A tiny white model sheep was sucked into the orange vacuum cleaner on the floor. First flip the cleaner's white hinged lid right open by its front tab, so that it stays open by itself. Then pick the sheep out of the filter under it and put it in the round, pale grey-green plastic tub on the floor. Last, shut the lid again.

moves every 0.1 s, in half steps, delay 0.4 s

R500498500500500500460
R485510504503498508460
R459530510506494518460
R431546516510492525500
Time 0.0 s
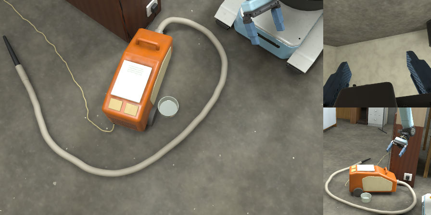C573 R587724378537558427585510552094e566581395

R411554522515492529460
R401554523515492529460
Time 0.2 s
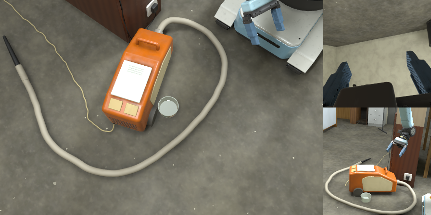C573 R586724378537558428585511552094e566582395

R396552524514492527460e497534487
R396552526516494526460
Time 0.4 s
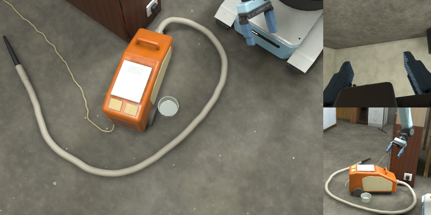C573 R581728379534563430582516555081e566583394

R397552525514494524460
R396552524514494524460
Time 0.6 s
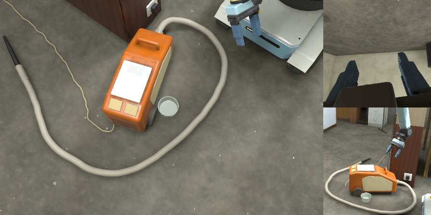C573 R571735382530570435579521558063e566586393

R396550524514494524500
R395550525514494524500e491552492
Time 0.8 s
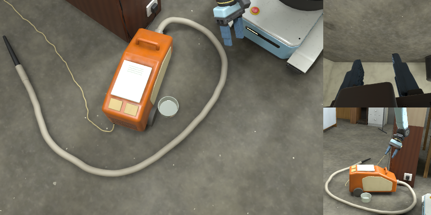C573 R560741384525576439574525562045e565589392

R395552525515492522500e491558492
R396552524515492522500e489562496
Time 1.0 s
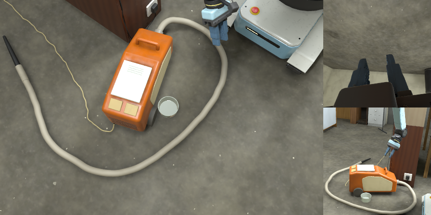C573 R549747387520580444571528565027e564594391

R397552525515494522500e489562499
R399556524515494522500
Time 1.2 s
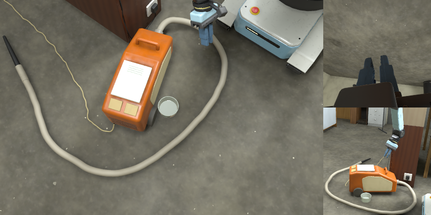C573 R538752389514585448566531568009e562598391

R399558524516492523500
R402558524516492523500
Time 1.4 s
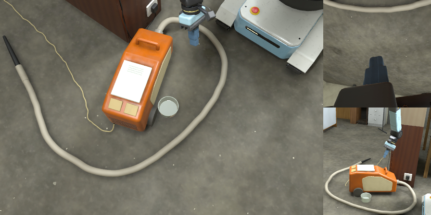C573 R527758392509588453562532572000e561605390

R403560523516492523500e492580503
R405564522516490523500e495588507
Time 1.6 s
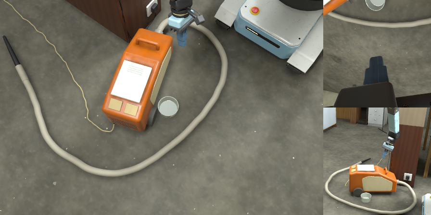C573 R516764394504591458558532575000e559611390

R408570522517490522500e496594511
R415570522517490522500
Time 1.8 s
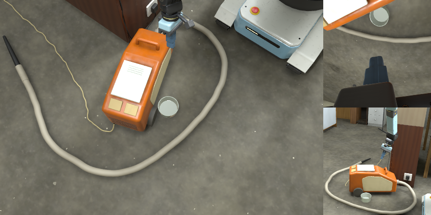C573 R505771397498593464552532579000e558619391

R427570517517490522500
R442562513515490519500
